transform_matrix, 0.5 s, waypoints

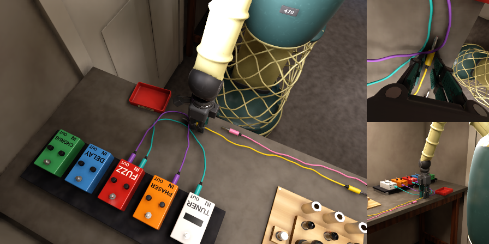R 655 -151 881, 0 0 -100, -100 3 0, 24. Camera 1002 -72 1575, -42 -17 -89, -39 92 1
matrix: -0.033 -0.999 -0.003 0.655 -0.999 0.033 0.003 -0.151 -0.003 0.004 -1.000 0.881; gripper: 0.024

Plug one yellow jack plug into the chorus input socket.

matrix: -0.033 -0.999 -0.004 0.655 -0.999 0.032 0.003 -0.151 -0.003 0.004 -1.000 0.880; gripper: 0.002
